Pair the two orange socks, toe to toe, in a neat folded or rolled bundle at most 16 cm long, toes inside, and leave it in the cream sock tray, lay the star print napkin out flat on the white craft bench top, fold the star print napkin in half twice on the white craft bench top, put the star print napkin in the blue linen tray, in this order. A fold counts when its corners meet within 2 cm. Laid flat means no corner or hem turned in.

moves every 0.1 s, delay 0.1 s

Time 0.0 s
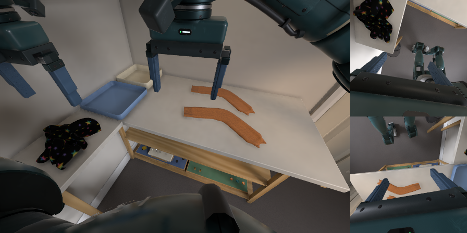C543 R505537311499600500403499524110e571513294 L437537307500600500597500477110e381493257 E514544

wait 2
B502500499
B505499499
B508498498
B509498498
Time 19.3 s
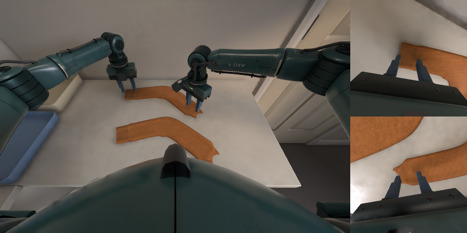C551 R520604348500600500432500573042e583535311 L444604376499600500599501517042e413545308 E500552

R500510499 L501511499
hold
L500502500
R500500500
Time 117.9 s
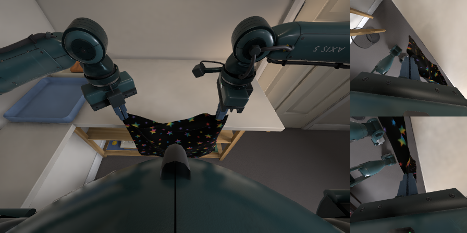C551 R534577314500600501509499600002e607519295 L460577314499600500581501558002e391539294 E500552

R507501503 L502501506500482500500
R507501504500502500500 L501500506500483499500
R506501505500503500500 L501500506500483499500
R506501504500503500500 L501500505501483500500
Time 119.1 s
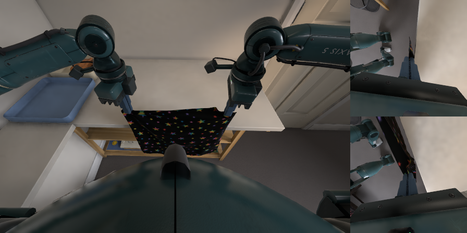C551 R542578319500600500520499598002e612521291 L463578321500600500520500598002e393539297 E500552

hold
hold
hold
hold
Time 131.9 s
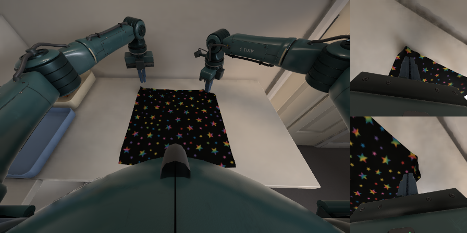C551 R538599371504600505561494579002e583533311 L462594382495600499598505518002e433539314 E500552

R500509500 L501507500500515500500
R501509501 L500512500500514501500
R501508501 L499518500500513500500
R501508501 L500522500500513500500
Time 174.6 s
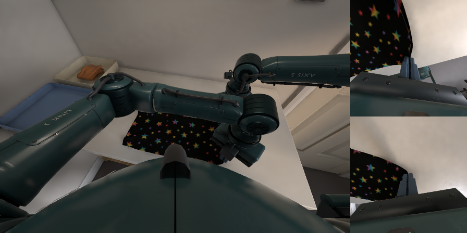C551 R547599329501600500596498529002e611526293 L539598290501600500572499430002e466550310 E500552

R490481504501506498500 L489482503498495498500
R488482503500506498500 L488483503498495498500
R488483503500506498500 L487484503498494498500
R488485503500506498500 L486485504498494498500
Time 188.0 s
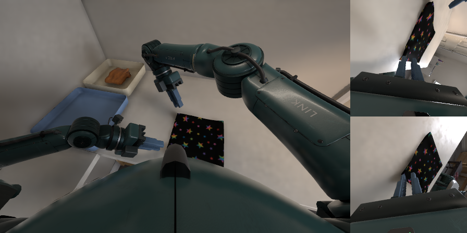C551 R504595343542581460559442444014e532535310 L488599301579561511560421509014e376562264 E500552

R491491502503499503500 L492491505500507502500
R492491503502499503500 L493490505500507502500e499490507
R491491502502499502500 L493489506500507502500
R492491502502499502500 L495489506500507502500
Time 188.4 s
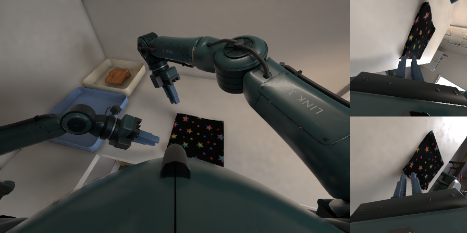C551 R500591344539585464562447443014e531532310 L484594303578563503563422503014e375558266 E500552

R493491502502499502500 L498488505500506502500
R496495501502499502500 L499493504
L500497502500501500500
R500500500500500500500 L500500500
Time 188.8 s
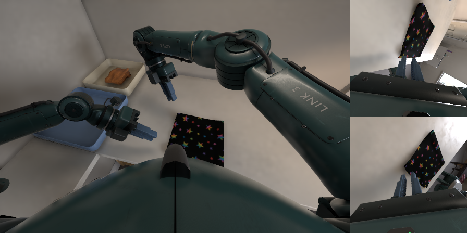C551 R498588344538587467565450443014e531529310 L483591305576565498565424498014e376556269 E500552

hold
hold
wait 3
R501501501 L501500500
hold
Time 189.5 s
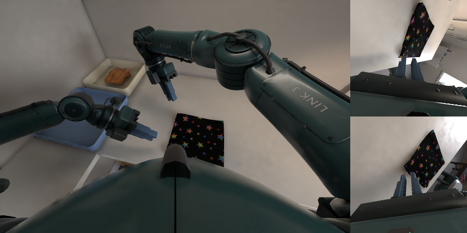C551 R498588344538586467565450443014e531529310 L483591305576564498564424498014e376556269 E500552

hold
hold
L501500500505503499500
L502501499510506498500
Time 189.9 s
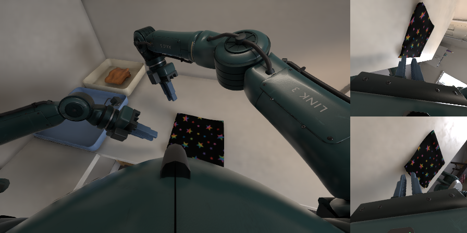C551 R498588344538586467564450442014e531529310 L484591305577564498564423497014e376556269 E500552

L502501499512508498500
L502501499513508498500
L503501500513508498500
L503501499513508498500
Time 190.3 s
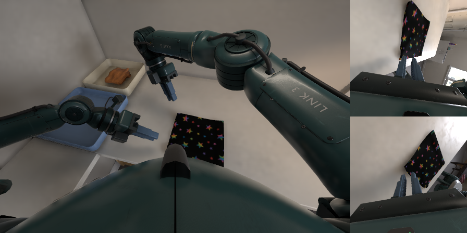C551 R498588344538586467565450443014e531529310 L484591304578562501560424476014e376557268 E500552

L504501499514508498500
L503501499514508498500
L503501499514508498500
L503500499514509498500
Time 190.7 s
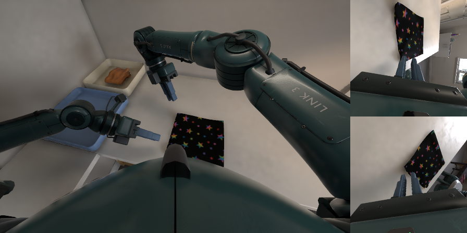C551 R498588344538586467565450443014e530529310 L486592304581559504554429454014e375558267 E500552

L503500500514509498500
L503501500515509498500
L503501499515509497500
L504500498515509497500
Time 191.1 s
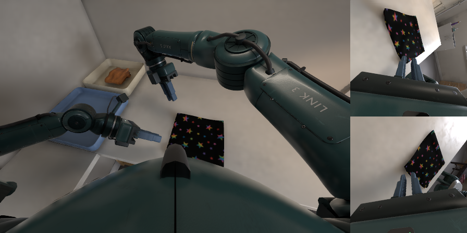C551 R498588344538586467565450443014e531529310 L487592304583556505544440433014e376559266 E500552

L503500499515508498500
L503501499514508498500
L503501499514509498500
L504500499514509497500
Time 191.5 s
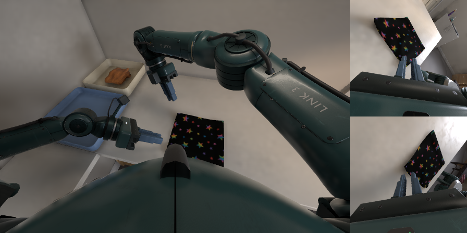C551 R498588344538586467565450443014e531529310 L489592303586551506533455417014e376560265 E500552

L504500499514509497500
L503500498514509498500e501500500
L503501498514508498500
L503501498514508498500
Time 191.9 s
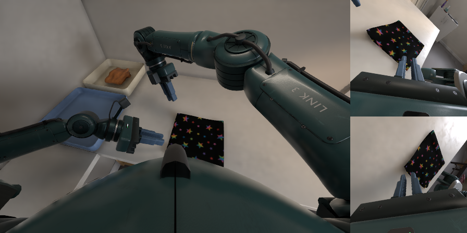C551 R498588344538586467564450442014e531530310 L490593303588547505519473406014e376562264 E500552

L503501498513508498500
L503500499513508498500
L503501499512507498500
L503501499511506498500
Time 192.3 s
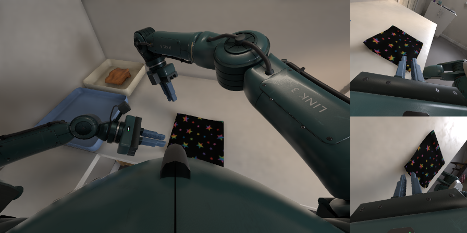C551 R498588344538586467565450443014e530530310 L492593302590544503507492401014e377564264 E500552

L502500499507504499500
hold
hold
R504501499502498502500 L502501498499500503486
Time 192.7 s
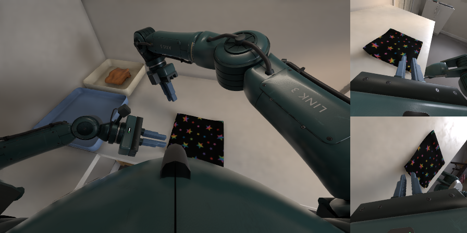C551 R498588344538586467565450443014e530530310 L492593302591542502503500400014e377565264 E500552

R508502497503497505500 L505502496499499506500
R510502496504496506500 L507503495500499508500
R508504495504496506500 L506504495500498508500
R507505496505496506500 L505504496499498508500
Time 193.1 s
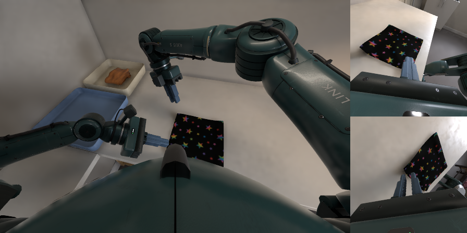C551 R501589343534590473570457444014e540526313 L494594300587550503504500400000e378565267 E500552

R508506496504496507500 L505504496499498508500e506501513
R508507496504495507500 L505505496499499508500
R506508496505495507500 L504505497499499509500
R505509497505495507500 L504506497500498509500
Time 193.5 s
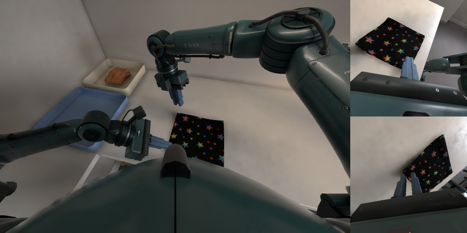C551 R504592341526595481578468446014e552523314 L496595298580560504506499400000e381565271 E500552

R505510497504495507500e520496500 L504507497500498509500
R504511497504495507500 L503507498499498509500
R503512498505495507500 L502507500499498509500
R502513499504495506500 L501508500500498508500
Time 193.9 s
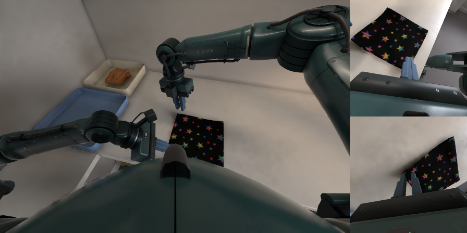C551 R506597340517598490584480450014e561522314 L498599298571570506509499400000e385568277 E500552

R502513500504496506500 L500508500500499508500
R501514500503496505500 L499509499500499505500
R501516500502495505500 L500511500
R500518500502495504500 L500514500500500501500
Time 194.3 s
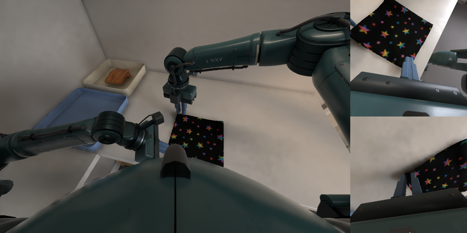C551 R507603340509599496589490455014e567524314 L498603297564576508511500401000e389569280 E500552

R500517500502496504500 L500515500
R500511500 L500510500
hold
R500501500
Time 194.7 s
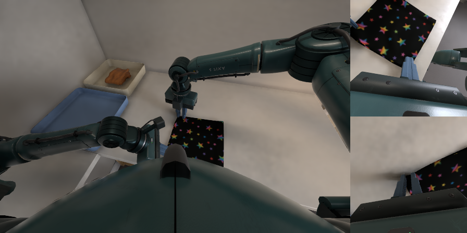C551 R507608340505600498591495459014e570528314 L498607298564576508511500401000e389571279 E500552

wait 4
L498502500
L496503499
L496502499
L496502499
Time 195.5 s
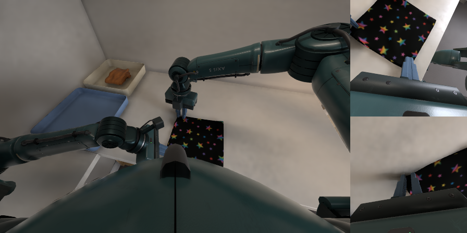C551 R507608340505600498591494459014e570528314 L497607297564576508511501401000e389571278 E500552

hold
R500499500
R500495500 L499498500
R500490500 L498493500
